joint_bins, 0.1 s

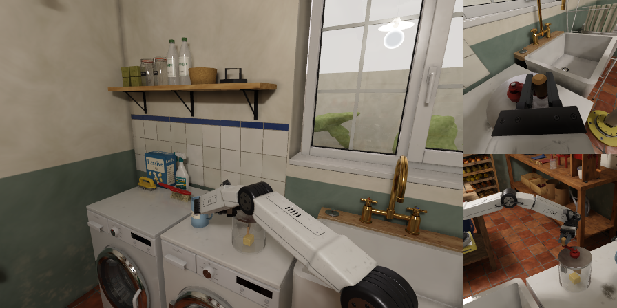R joints 23 71 49 -74 110 -55, 537 -366 224, -75 -66 -5, -66 75 0, 20. Camera 158 400 647, 50 -83 -24, -86 -52 0

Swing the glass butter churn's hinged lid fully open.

129 118 137 138 120 134 0
